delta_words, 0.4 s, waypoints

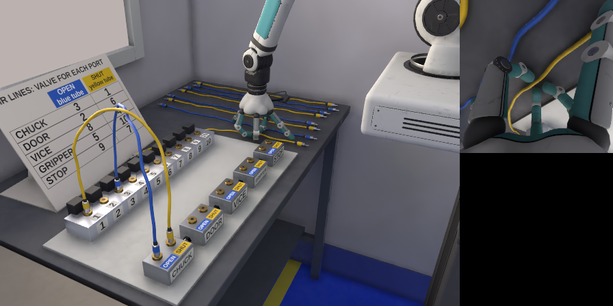R 79 579 1190, 0 100 0, -61 0 -79, 22, tips 0 -19 132, 112 -36 130, 11 15 133, -11 15 132, -114 -37 128. Base. Camera 1442, 0 47 88, 100 1 0

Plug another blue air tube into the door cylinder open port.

R right 6 up 30 tipaway 0 close 1t500500500i501500499m500500500r500500500l501500500 B500500500
